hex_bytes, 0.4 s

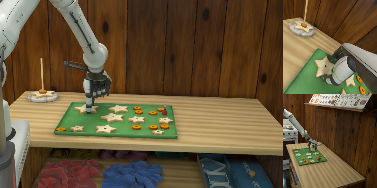R -206 548 1578, -8 100 0, 2 0 100, 39, tips 22 24 177, 21 106 178, 9 62 97, -14 57 87, -30 57 78. Base. Camera 573, 1 29 96, 100 -3 0

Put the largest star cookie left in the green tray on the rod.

8378186F5800800800D348008008008017F18018008087BD7FC80B7D07F880F7D8800800800
